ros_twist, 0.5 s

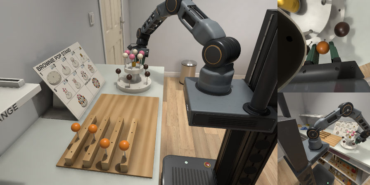R 455 -343 110, 12 29 -95, 89 -45 -3, 32. Base. Camera 295 760 539, 13 -85 -50, -99 -14 -1

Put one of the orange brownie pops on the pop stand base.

twist: {linear: {x: 0.001, y: -0.002, z: -0.018}, angular: {x: 0.01, y: 0.02, z: 0.00}}
gripper: {position: 0.029}
cmd_vel: {linear: {x: 0.000, y: 0.000}, angular: {z: 0.000}}
